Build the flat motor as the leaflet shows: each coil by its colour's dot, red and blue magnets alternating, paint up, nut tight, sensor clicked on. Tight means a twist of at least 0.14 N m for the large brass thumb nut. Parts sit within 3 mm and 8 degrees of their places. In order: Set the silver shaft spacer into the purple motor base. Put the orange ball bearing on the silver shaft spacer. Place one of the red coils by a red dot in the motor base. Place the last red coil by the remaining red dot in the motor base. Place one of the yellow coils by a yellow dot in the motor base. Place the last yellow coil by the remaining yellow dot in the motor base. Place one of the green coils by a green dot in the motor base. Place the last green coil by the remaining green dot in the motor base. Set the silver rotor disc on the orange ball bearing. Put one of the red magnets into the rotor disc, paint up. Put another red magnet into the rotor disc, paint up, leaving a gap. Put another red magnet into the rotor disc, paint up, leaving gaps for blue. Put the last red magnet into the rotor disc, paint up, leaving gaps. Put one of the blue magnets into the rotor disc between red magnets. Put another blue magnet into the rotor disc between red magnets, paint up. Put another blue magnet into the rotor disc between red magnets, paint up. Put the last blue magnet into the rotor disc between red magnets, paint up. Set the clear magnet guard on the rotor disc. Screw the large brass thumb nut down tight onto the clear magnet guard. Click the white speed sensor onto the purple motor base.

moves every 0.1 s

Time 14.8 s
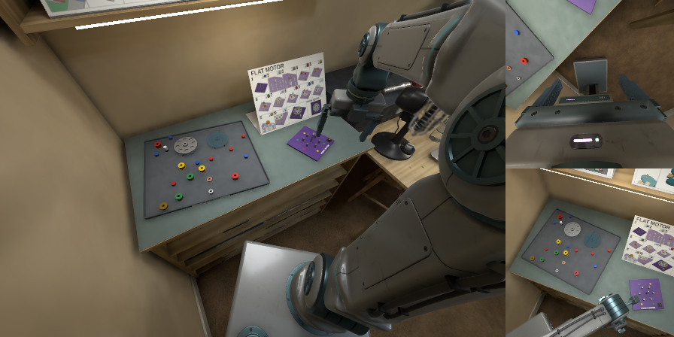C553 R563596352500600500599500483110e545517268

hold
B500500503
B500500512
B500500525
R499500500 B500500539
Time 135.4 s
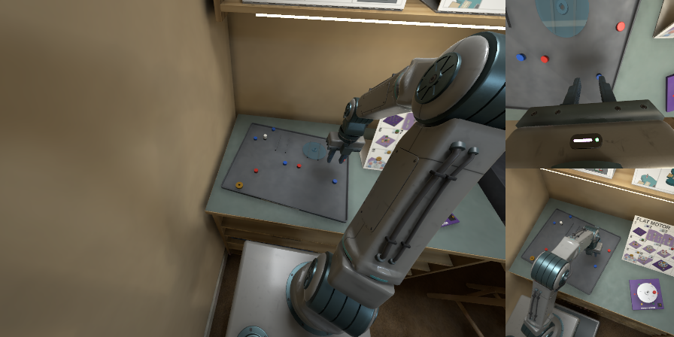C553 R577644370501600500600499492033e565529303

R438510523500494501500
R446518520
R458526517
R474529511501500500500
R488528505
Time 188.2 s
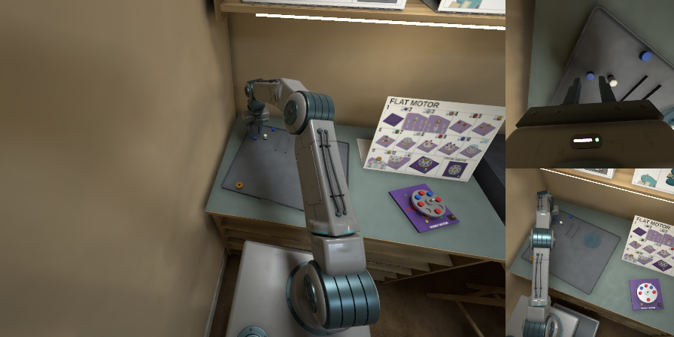C553 R503661422500600500595500532033e533571346

R502516501
R501515500
R500511499
R500507500
hold
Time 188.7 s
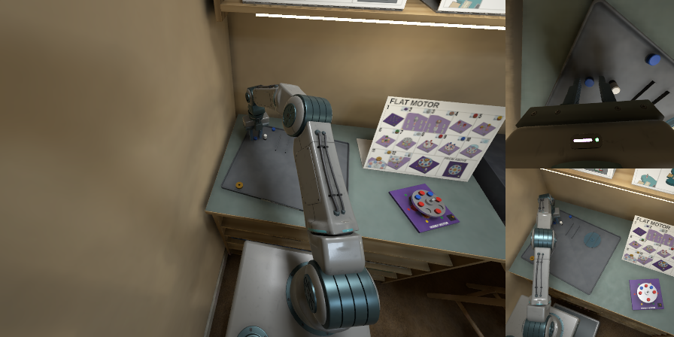C553 R503666423500600500595500532033e533574347

R500501500
R500500500500500500478
hold
hold
hold
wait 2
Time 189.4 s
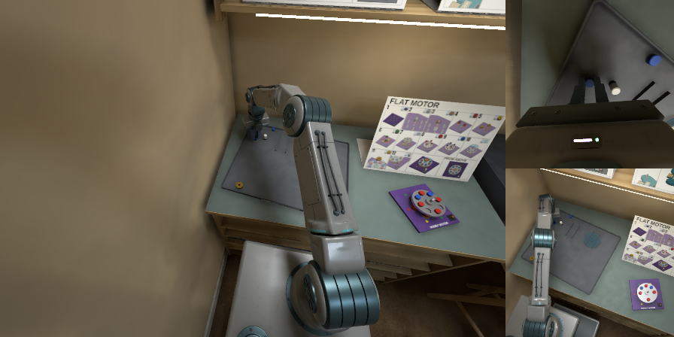C553 R503667423500600500595500532016e533574347

R500491500
R501483500
R503474499
R506472497
R509474495e510482492
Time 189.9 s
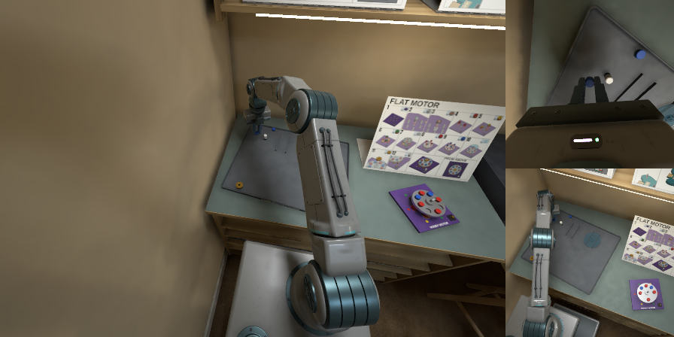C553 R505656422500600500595500532016e534569345

R511479493e512484492
R508488495
R503496498
hold
hold
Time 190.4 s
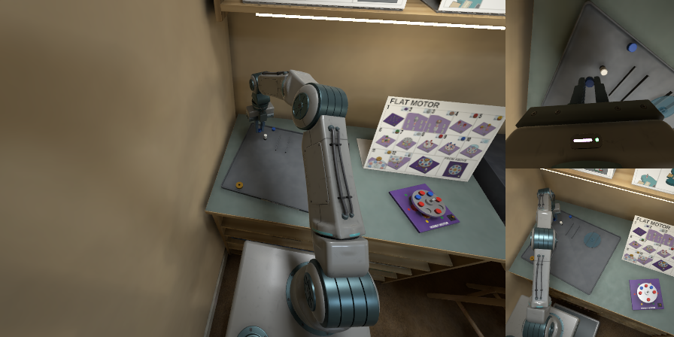C553 R508652420500600500595500532016e537565343

R509497495500501500500
R519495489500502500500
R535490480500503500500
R547487474500505500500
R554486470500507500500
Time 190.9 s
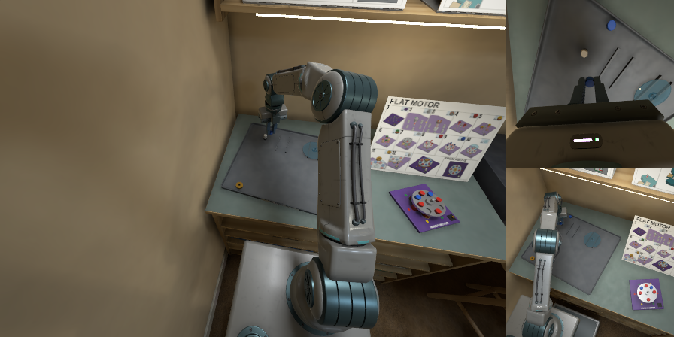C553 R523648412500600501596500527016e545555336

R555488468500508500500
R555490468499509500500
R555492467499510500500
R556495467500511500500
R557498467500511500500
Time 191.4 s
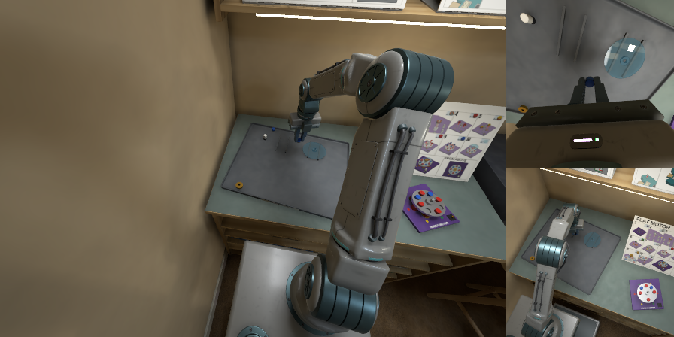C553 R552644395500600501600500509016e558540321

R556499467499512500500
R554499467499512500500
R554499467500512500500
R555498467500512500500
R556498468500513500500
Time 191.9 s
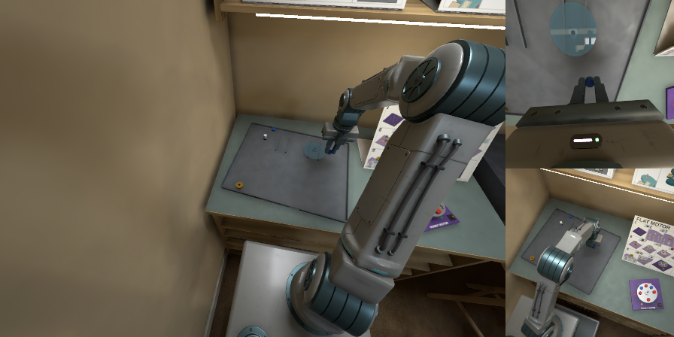C553 R581643378500600501599500488016e567533309

R556499468499513500500
R556500468499512500500e519496482
R557501468500512499500e520498484
R558501468500512499500
R557500467500511500500
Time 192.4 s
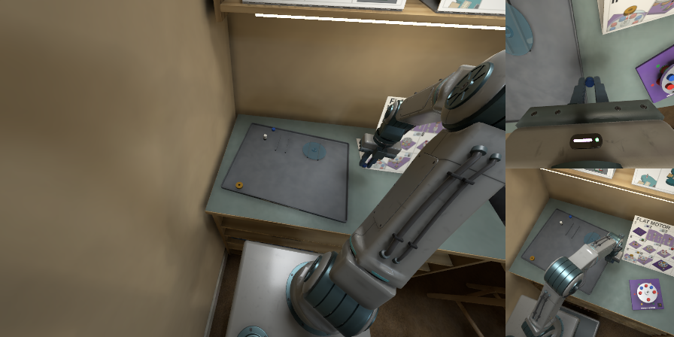C553 R610644362500600500594500466016e576532300

R557500467500510500500
R557500467500510500500
R557500468499509499500
R556501469500508500500
R556501469500507500500
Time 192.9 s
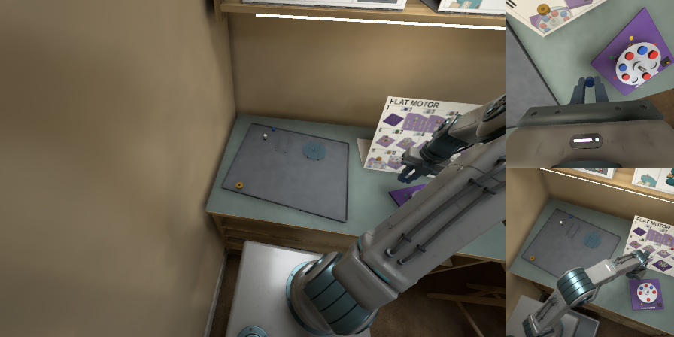C553 R640644345500600500587500452016e587534295

R556501468500506500500
R556501469
R553503470
R546506474
R537510479
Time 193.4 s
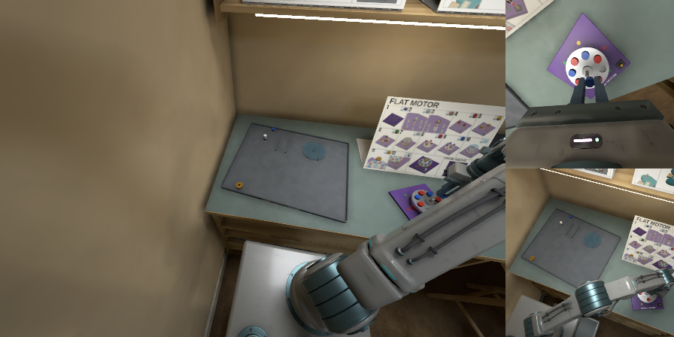C553 R664645332500600500585500448016e601542290

R524516487
R513521494
R504520498
R500516499
R499510499
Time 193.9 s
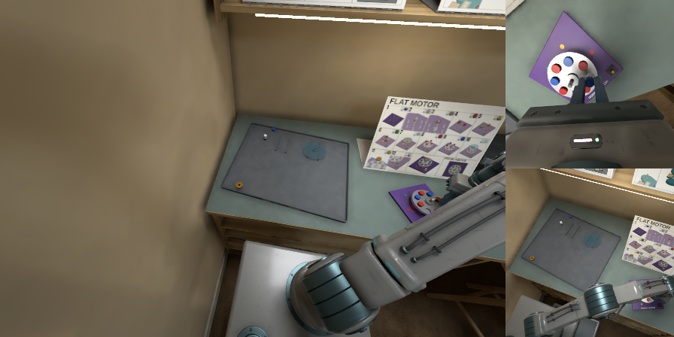C553 R671655328500600500586500448016e607548291

R500507500
R500504500
R500502500
R499501500
hold
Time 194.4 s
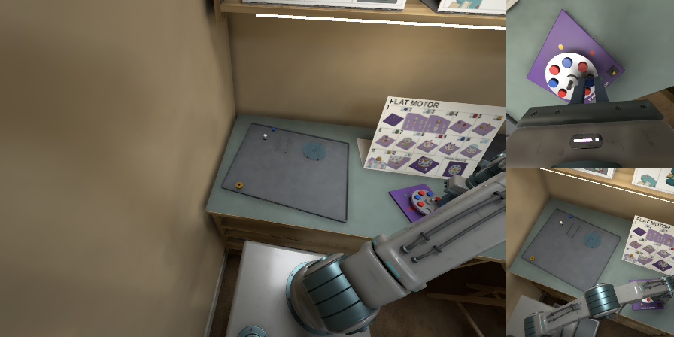C553 R671657328500600500586500448016e608548291

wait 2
R501501500
R501503500
R501504500
R501504500
R500504500
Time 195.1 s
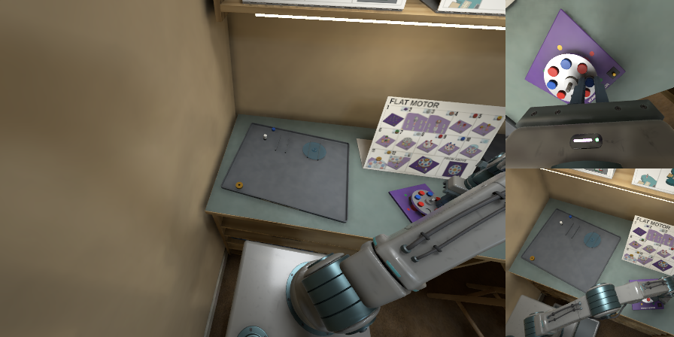C553 R671658328500600500586500448016e609549291

R500504500
hold
hold
hold
R500500500500500500515
R500500500500500500507
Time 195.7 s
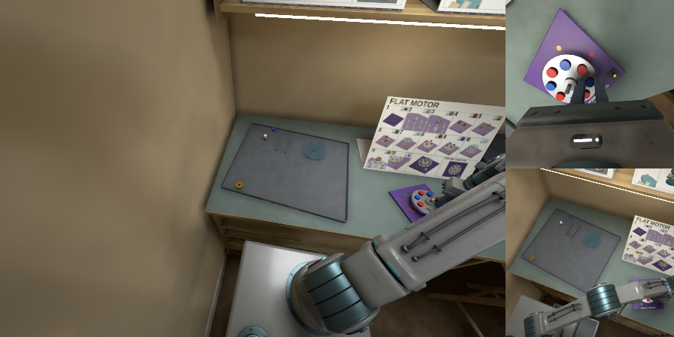C553 R671659328500600500586500448018e609550291

hold
hold
hold
hold
R499490500
R499479500
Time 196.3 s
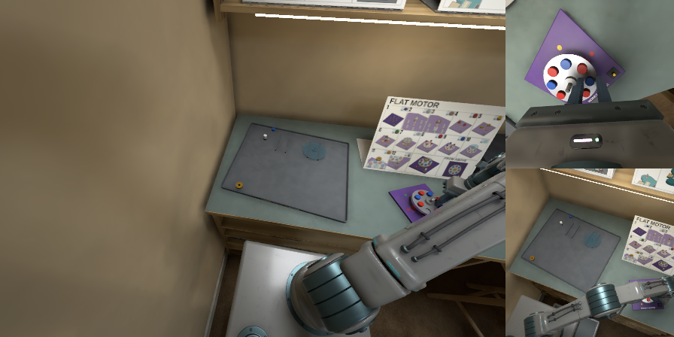C553 R671657328500600500586500448023e609549291

R500470500
R498469501e491488492
R491475507500499500500
R480482515
R465490528500498500500
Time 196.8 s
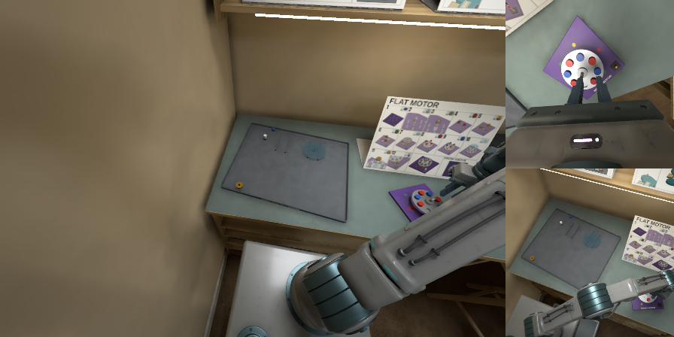C553 R666644332500600500586500449023e603543289

R454495536500498500500
R448498540500498500500
R447499540500498500500
R447500540500497500500
R447500539500496500500
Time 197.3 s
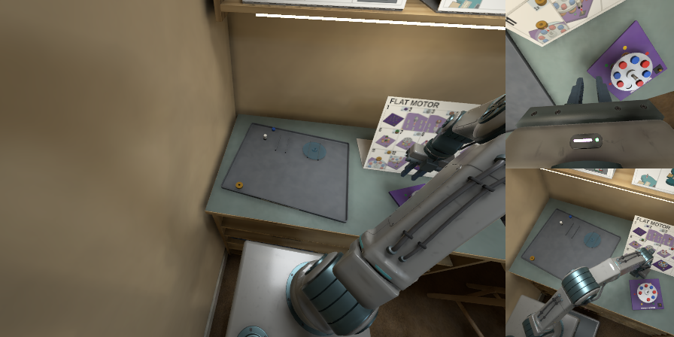C553 R639643352501600500588499453023e590537297

R446500540500496501500
R446500541500497501500
R446500542500497500500
R447500541500496500500
R447499540500496500500
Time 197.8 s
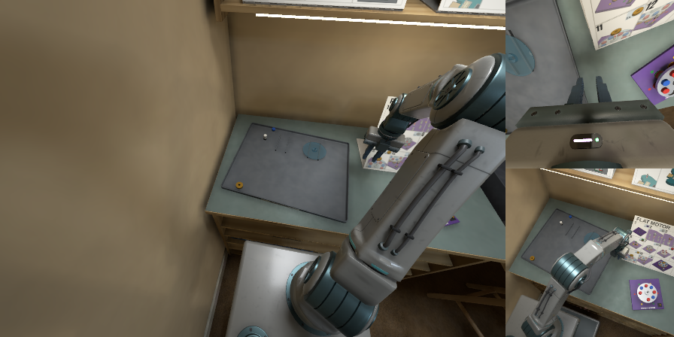C553 R611643373501600500591500459023e579536306

R447498540500496500500
R447498542500496500500
R447499543500496501500
R447501542500496501500e485513524
R446501541501496500500e484514524
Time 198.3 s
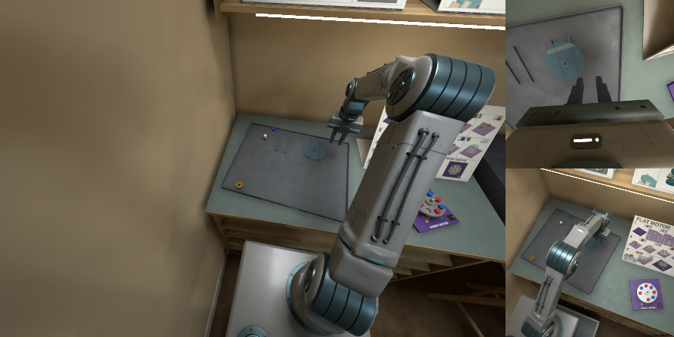C553 R586643393500600500594500465023e569541318

R446501541501497500500
R446500541500497500500
R447500541500497500500
R447501540500497500500
R448502540501498500500
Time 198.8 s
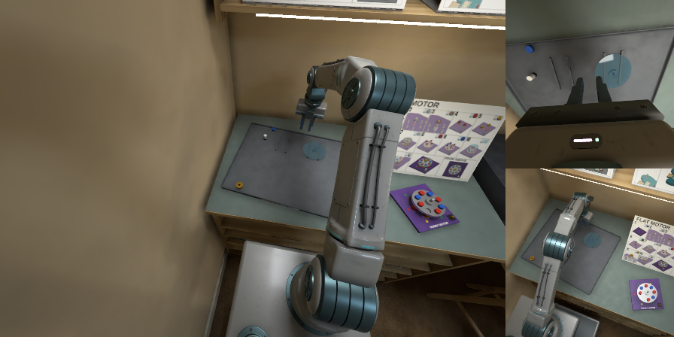C553 R555643416500600499596499470023e558551332

R448503541501498500500
R448506541
R449513540
R456522535
R465528528
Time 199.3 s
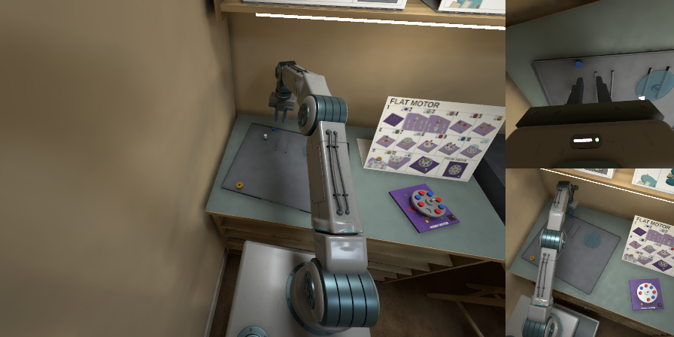C553 R530650435501600500596499472023e543574348

R478529517
R488527508
R497520503
R500514502
R501508501
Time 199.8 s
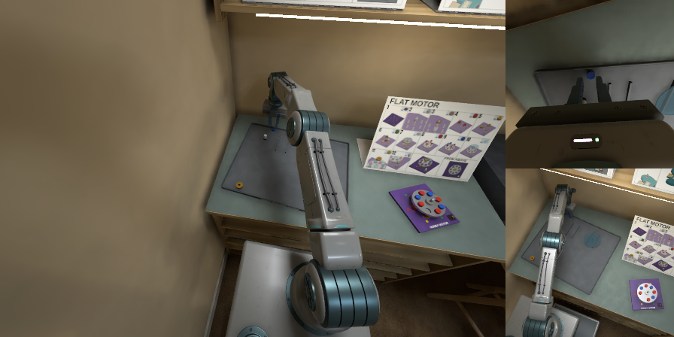C553 R526661438500600500596500472023e538588352

R500504500
R500501499
hold
hold
R501506499
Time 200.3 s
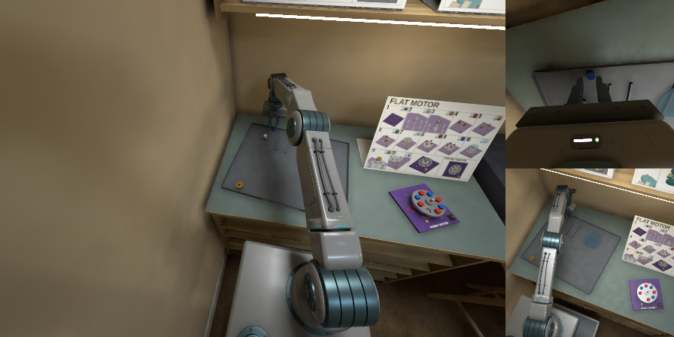C553 R526662438500600500596500472023e538588352

R502512498
R502513498
R501508500
R500504500
hold
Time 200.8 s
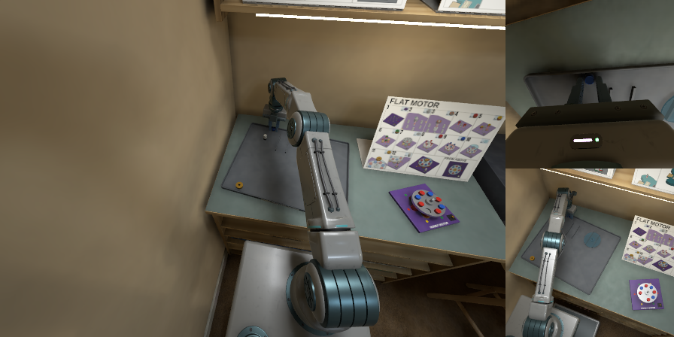C553 R526666438500600500596500472023e538589352

hold
R500500500500500500488
hold
hold
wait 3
R501493499
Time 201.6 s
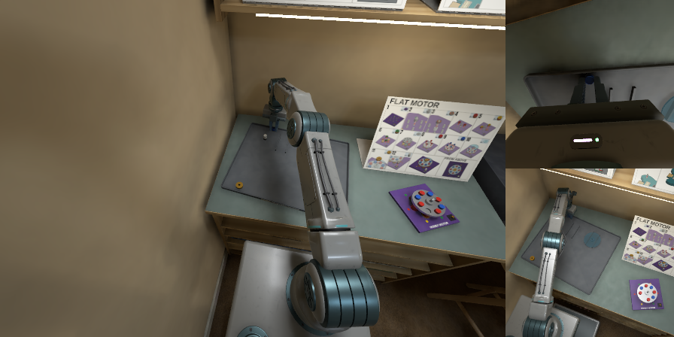C553 R526666438500600500596500472016e538589352

R502485499
R503475499
R504470498
R506473495
R509479492
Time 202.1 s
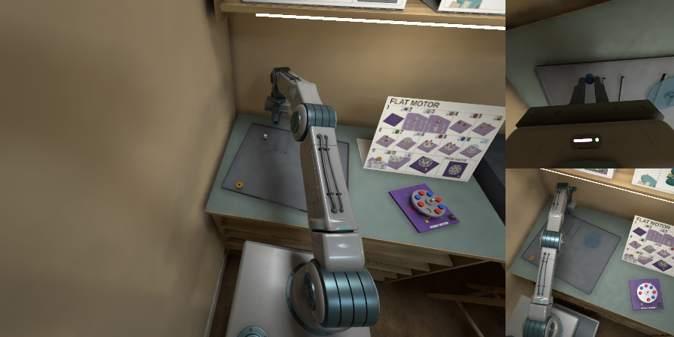C553 R528654436500600501596500472016e540582350

R507489494
hold
hold
hold
R508497493500501500500
